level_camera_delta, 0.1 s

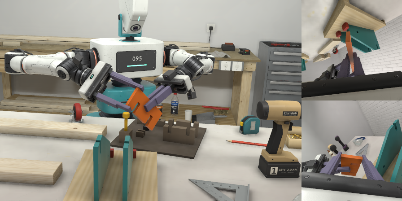R -42 314 1104, 87 24 -43, -46 69 -56, 69. L -4 350 1135, -64 40 -66, 67 -13 -73, 11. Base. Camera 553, 1 28 96, 100 -3 0

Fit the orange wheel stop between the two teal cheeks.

R500500500500500500490 L500500500500500500517 B500500500
